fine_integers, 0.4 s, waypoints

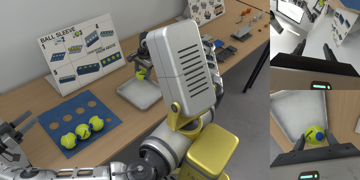R 428 -292 76, 0 0 -100, 100 -6 0, 64. L 520 275 170, -5 -97 23, 93 -12 -34, 60. Base. Camera -110 495 899, 42 -57 -70, -77 -64 6
42826,-29230,7574,-22886,-21499,21,6428,51991,27472,17031,9145,12523,-16309,6000,0,0,0

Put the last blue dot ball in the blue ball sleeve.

42202,-24690,10519,-22890,-21493,47,5526,51987,27484,17028,9145,12522,-16308,6000,-8,-1,1
